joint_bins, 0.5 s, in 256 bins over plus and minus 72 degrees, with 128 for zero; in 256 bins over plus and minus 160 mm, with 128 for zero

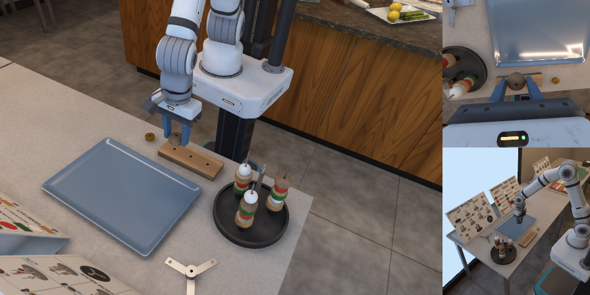R joints -20 22 116 0 42 14, 496 158 176, 1 0 -100, 11 -99 0, 42. Torso joints 522. Base. Camera 931 534 708, -63 -35 -70, -57 82 10

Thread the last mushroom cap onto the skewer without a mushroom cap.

107 123 120 128 141 149 90 128 128 128 128
